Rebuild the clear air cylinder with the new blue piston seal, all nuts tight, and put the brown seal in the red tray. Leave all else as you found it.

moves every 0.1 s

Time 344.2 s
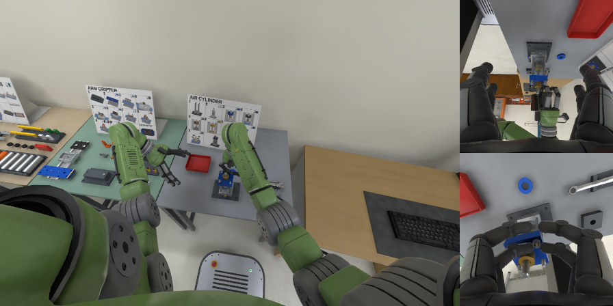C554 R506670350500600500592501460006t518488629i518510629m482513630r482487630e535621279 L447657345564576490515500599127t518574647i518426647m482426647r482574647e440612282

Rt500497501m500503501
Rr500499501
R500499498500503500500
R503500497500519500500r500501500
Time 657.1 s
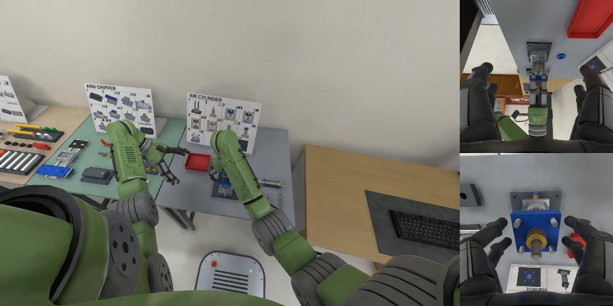C554 R497669340500600500401500515086t518449647i518551647m482551647r482449647e532627274 L447654345564576490515500599127t518574647i518426647m482426647r482574647e440609282

Rt500511500i500492500m500491500r500508500
Rt500513500i500489500m500488500r500511500
Ri500489500m500489500r500511500
Ri500488499m500488499r500512499
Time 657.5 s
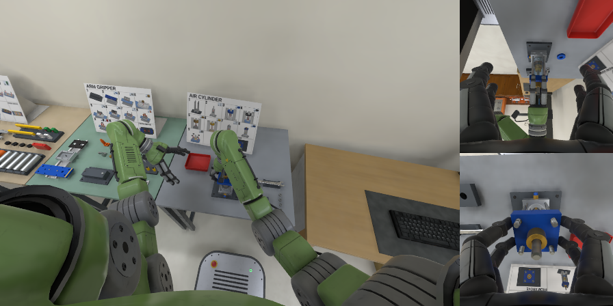C554 R497669340500600500401500515065t518460647i518541647m482541647r482459647e532627274 L447654345564576490515500599127t518574647i518426647m482426647r482574647e440609282

Rt500518496i500470493m500470493r500530493
Rt500533490i500452482m500452482r500547483
Rt500535489i500451480m500450480r500550480
Rt500529492i500457485m500456485r500544485
Rt500523495i500464490m500463490r500536490
Rt500519497i500470493m500469493r500530493
Rt500516498i500475495m500474495r500525495
Rt500514498i500477496m500476496r500523496
Ri500478496m500477496r500522496
R501498499t500515497i500477495m500476495r500524495
R501496499t500516497i500475495m500474494r500526495
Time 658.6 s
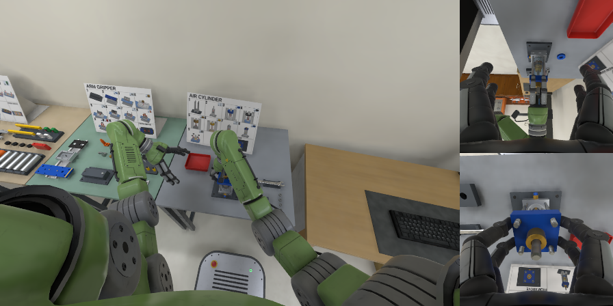C554 R497669340500600500401500515062t518461646i518539646m482539646r482461647e532627274 L447654345564576490515500599127t518574647i518426647m482426647r482574647e440609282

R501495499t500517497m500473494r500526494
R501495499
R501495498
R500494499t500516497m500474494
